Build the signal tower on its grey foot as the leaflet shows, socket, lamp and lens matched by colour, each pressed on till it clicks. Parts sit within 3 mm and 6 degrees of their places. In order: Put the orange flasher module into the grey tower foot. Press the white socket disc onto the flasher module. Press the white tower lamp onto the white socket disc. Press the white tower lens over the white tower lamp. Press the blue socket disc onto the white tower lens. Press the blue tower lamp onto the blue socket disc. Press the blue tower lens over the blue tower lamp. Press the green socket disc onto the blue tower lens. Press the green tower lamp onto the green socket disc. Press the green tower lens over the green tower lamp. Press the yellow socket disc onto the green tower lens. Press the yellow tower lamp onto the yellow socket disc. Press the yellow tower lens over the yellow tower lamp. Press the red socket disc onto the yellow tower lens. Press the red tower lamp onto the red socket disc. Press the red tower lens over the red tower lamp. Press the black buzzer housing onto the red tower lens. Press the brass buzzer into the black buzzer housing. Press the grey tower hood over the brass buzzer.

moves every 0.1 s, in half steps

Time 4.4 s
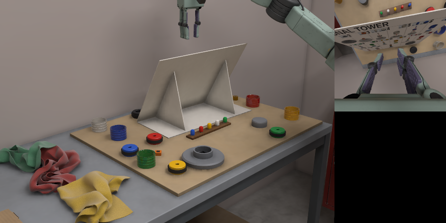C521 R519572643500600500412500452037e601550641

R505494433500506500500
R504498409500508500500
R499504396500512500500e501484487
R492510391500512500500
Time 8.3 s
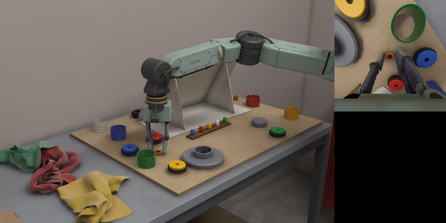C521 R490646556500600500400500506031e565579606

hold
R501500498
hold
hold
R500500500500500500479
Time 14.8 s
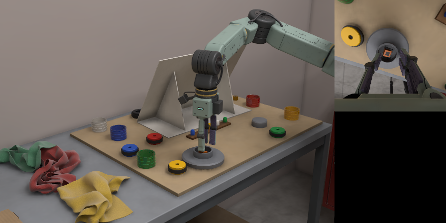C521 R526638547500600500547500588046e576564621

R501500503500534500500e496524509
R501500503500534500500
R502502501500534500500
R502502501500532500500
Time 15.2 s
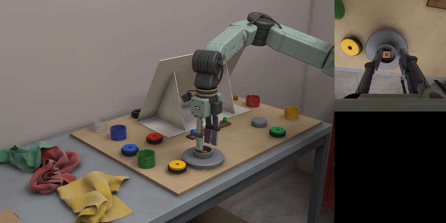C521 R526638547500600500568500573046e576566622

R502502501500520500500
hold
hold
hold
R500502500
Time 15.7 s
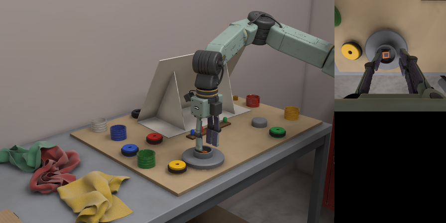C521 R526638547500600500574500567046e576565622

R500508500
R500512500
R500512500
R500508500
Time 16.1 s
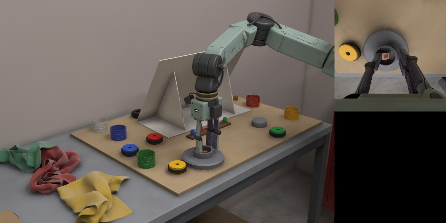C521 R526640547500600500574500567046e576566622

hold
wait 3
R502500501
R503500503
R503500503
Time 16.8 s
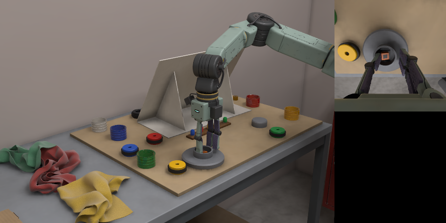C521 R527640548500600500574500567046e576567623

hold
hold
R498500499
R495498496
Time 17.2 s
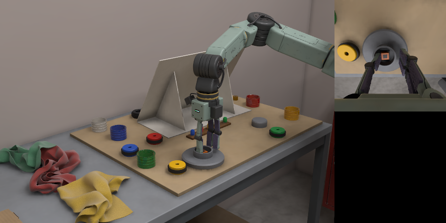C521 R527640548500600500574500567046e576567623

R495490496
R499482497
hold
R500496500
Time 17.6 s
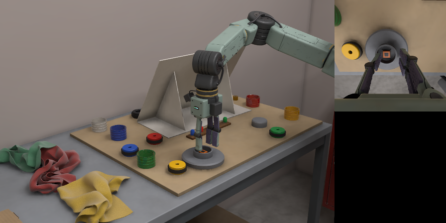C521 R526638547500600500574500567046e576565622

hold
R500500500
R500496500500500500524
R500480500
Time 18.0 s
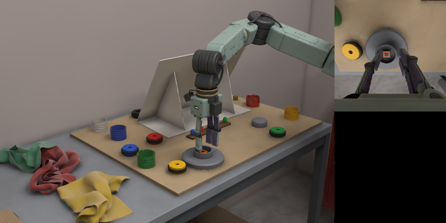C521 R526637547500600500574500567049e576565622

R499458502e504492501
R500434515500496500500e507502514
R500416532502492501500e517492522
R498412547502492501500e525474523
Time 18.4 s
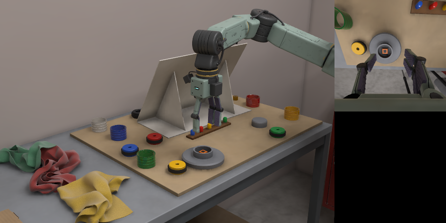C521 R526624551499600500572500569070e578564625

R499410556502490501500e531466524
R499418562502488501500e535468525
R498422568504490501500e536472528
R498422575504490501500
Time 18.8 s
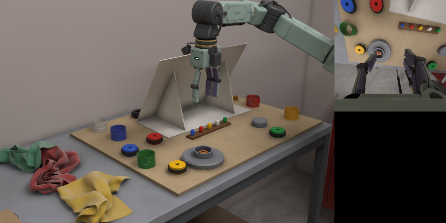C521 R526603566497600502566500575070e586557631

R498426579504488501500
R497434581503488503500
R499438584503488503500
R499444588504486501500
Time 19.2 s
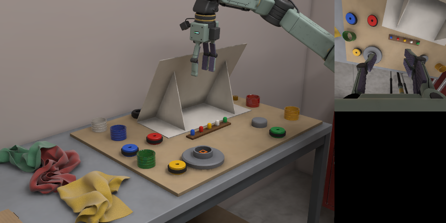C521 R525588584495600503558501581070e595552637

R496450589502486501500
R496454595503486503500
R498462596503488503500
R498468601503488503500
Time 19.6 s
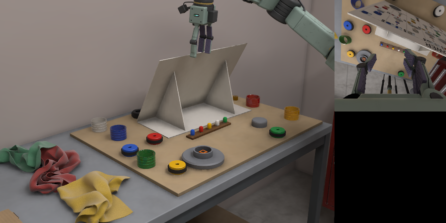C521 R524579605492600504549501587070e602551642

R497476604503486503500
R496486606503486503500
R497496604503486503500
R497506602503486503500
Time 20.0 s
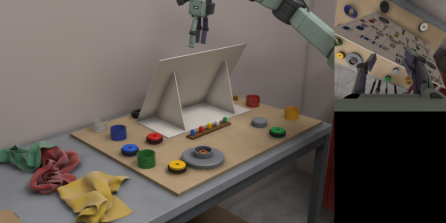C521 R523576628489599504539501592070e608552648

R497514602503486503500
R497526604503486503500
R496534602503488503500
R496544595503488503500
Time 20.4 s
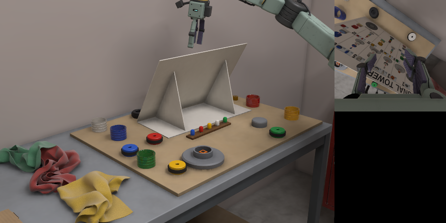C521 R522583651487599504530500595070e612557653

R496554589503486503500
R496562585500488504500
R496568580500488504500
R496574574503488503500
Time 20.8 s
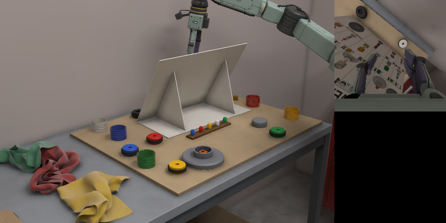C521 R521595667484599503521501598070e615566658

R497580566503488503500
R498588559500488504500
R498592553500490504500
R498596547503490503500
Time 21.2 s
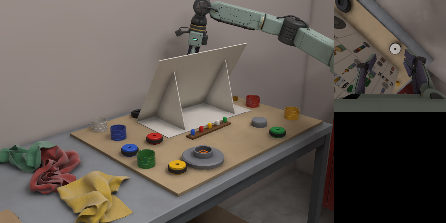C521 R521613680482598502512501599070e617576662

R498596536501490503500
R499590523500492504500
R499580513501494503500
R500560506501496503500
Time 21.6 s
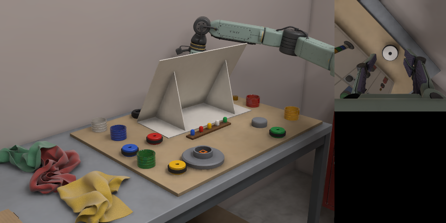C521 R520635686480598501505500600070e620587664

R500542500
R500518500
hold
hold
hold
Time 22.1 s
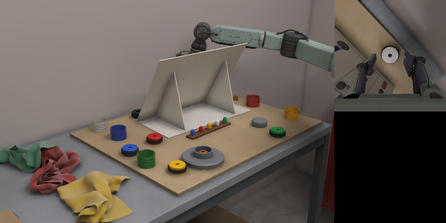C521 R520639686479598501505500600070e620590665

R500520500500500500494
R500540500
R500538500
R500522500
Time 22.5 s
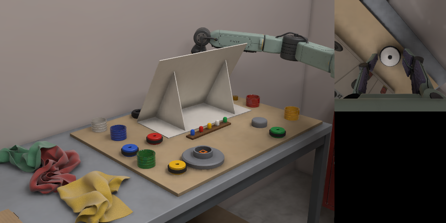C521 R520645686479598501505500600064e621593665

hold
hold
R500500500
hold
R500500500500500500480
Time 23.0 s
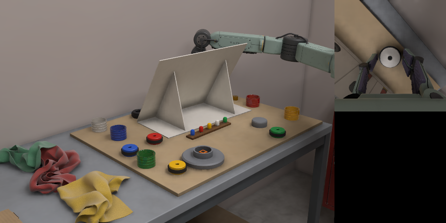C521 R520646686479598501505500600064e621593665

hold
hold
hold
hold
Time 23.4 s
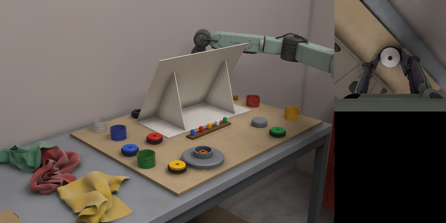C521 R520646686479598501505500600055e621593665

hold
R500498500
R500484500
R500462500
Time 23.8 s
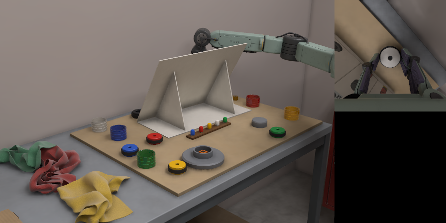C521 R520644686479598501505500600054e621593665

R503436503500498500500
R508416507
R518410514499496497500
R529410518499496497500
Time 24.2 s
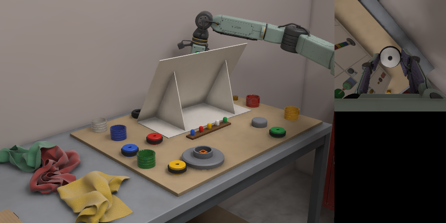C521 R523626689480598500503500600054e621584665

R539418522500496500500
R547422523500496500500
R548434519500496500500
R547448517500496500500
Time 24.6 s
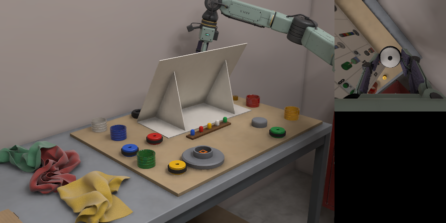C521 R533610693479598500500500600054e627576665

R539466511
R526480506
R514490503
hold
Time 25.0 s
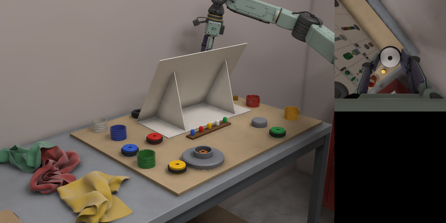C521 R538606695479598500499500600054e632574666

hold
hold
B499501500
B499503500
B498505500
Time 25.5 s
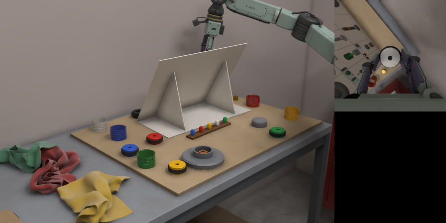C521 R537606694479598500499500600054e631574665

B497508500
B496511500
B496514500
B495517500
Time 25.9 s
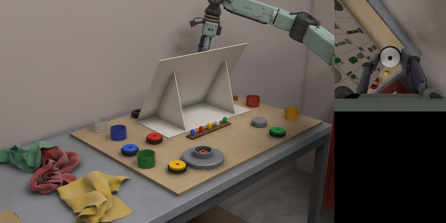C521 R534606690479598500499500600054e628574662

B494519500
B493522500
B492524500
B492526500
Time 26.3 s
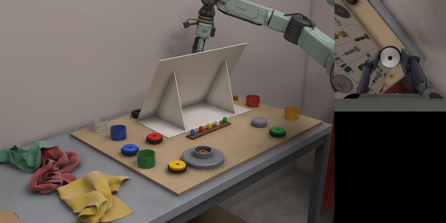C521 R526606682479598500499500600054e621574654

B491528500
B490531500
B489533500
R498500499 B489535500
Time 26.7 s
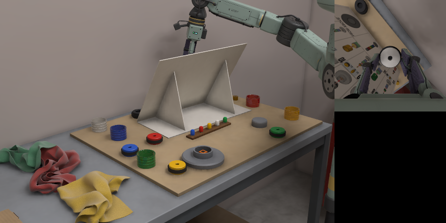C521 R517606672479598500499500600054e612574644

B489537500
B488539500
B487539500
B487540500
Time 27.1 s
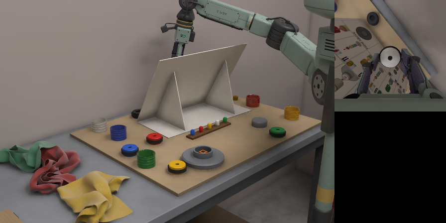C521 R504606659479598500499500600054e600574631

B487542500
B487544500
B486545500
B486545500
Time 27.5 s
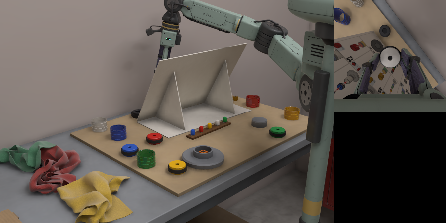C521 R491606644479598500499500600054e586574617

B485545500
B485545500
B486544500
B486544500
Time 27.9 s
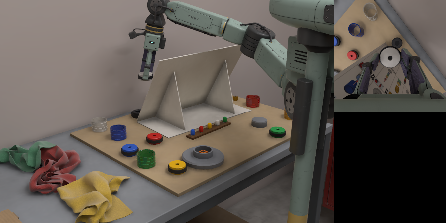C521 R477606629479598500499500600054e572574602

B486545500
B486546500
B486544500
B486543500
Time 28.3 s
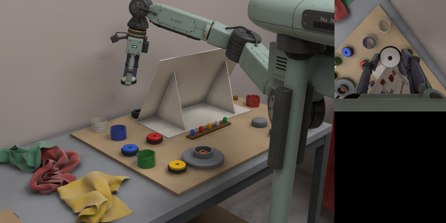C521 R464606616479598500499500600054e558574587

B486543500
B487541500
B488539500
B488538500
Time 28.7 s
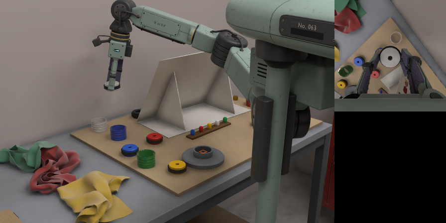C521 R450606600479598500499500600054e545574573

B488536500
B489535500
B490534500
B490532500
